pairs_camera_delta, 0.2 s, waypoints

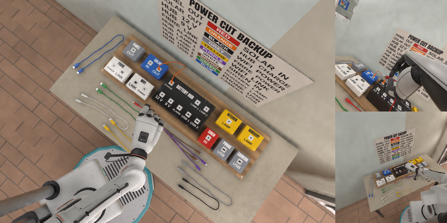R -91 10 1026, 8 -42 90, 29 -86 -43, 0, tips 25 52 155, 27 78 157, 9 64 89, -14 61 79, -31 59 72. Base. Camera 1277, 0 -15 -99

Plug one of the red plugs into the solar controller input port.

position x=+12 y=+6 z=-25 rotation rx=+0.5 ry=+4.0 rz=-0.6 thumb thumb_x=+1 thumb_y=+9 thumb_z=-4 index index_x=+1 index_y=-8 index_z=-4 middle middle_x=+0 middle_y=+0 middle_z=+0 ring ring_x=+0 ring_y=+0 ring_z=+0 little little_x=+1 little_y=+0 little_z=+0
